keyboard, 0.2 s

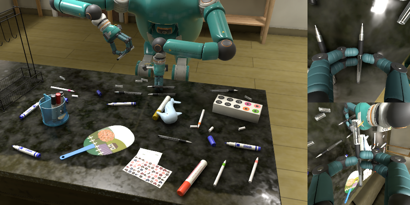R -120 624 1308, 64 71 -30, 65 -70 -30, 3, tips 0 -10 129, 12 9 130, -12 9 130. L 29 828 1330, 0 100 0, 6 0 100, 6, tips 0 14 129, 12 -9 130, -12 -9 130. Base. Camera 1277, 0 57 82, 100 0 0

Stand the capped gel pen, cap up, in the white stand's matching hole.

R> x3 L> x6 thumb 0 -9 -7 index 0 7 -5 middle 0 6 -5
